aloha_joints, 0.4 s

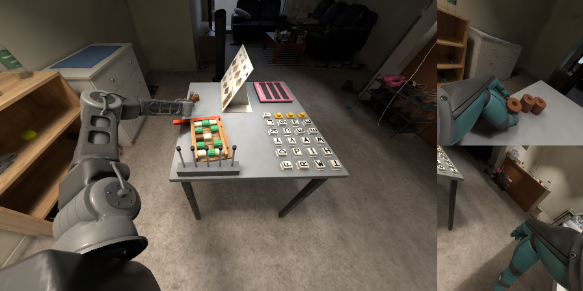R joints 22 115 -15 133 88 -52 43, 433 -365 162, 0 0 -100, 100 0 0, 96, tips 15 -12 123, 21 106 124, 4 106 125, -13 107 122. L joints 32 97 -63 79 27 -51 173, 404 889 25, 66 47 -58, 58 -81 0, 17, tips 15 -25 124, 15 -70 125, 6 -44 67, -10 -40 59. Torso joints 225. Base. Head 63 49. Camera 195 70 557, 30 59 -75, 89 -45 0
[0.552, 1.697, -1.091, 1.383, 0.471, -0.894, 3.013, 0.18, 0.015, -0.025, 0.124, 0.015, -0.070, 0.125, 0.006, -0.044, 0.067, -0.010, -0.040, 0.059, 0.382, 2.000, -0.253, 2.313, 1.543, -0.902, 0.753, 1.00, 0.015, -0.012, 0.123, 0.021, 0.106, 0.124, 0.004, 0.106, 0.125, -0.013, 0.107, 0.122, 0.225, 0.000, 0.000, 0.000, 1.100, 0.850]

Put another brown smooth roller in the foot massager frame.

[0.568, 1.756, -1.069, 1.441, 0.517, -0.919, 2.969, 0.02, 0.016, -0.037, 0.122, 0.017, -0.056, 0.122, 0.006, -0.044, 0.063, -0.010, -0.041, 0.057, 0.382, 2.000, -0.253, 2.313, 1.543, -0.902, 0.754, 1.00, 0.015, -0.012, 0.123, 0.021, 0.106, 0.124, 0.004, 0.106, 0.125, -0.013, 0.107, 0.122, 0.225, 0.000, 0.000, 0.000, 1.098, 0.851]
